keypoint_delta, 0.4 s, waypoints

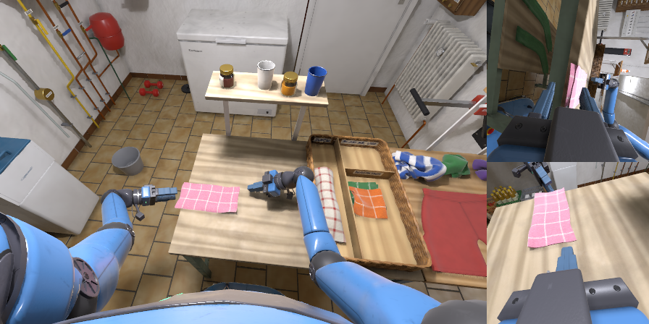R 34 776 425, -81 58 10, 13 0 99, 0. L -301 817 420, 89 34 29, 37 -93 -4, 50. Base. Head 6 54. Camera 818, 0 81 58, 100 0 0

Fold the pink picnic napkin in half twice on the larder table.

R503492496501501497503501506 L502499501500504499499503499 B500501500
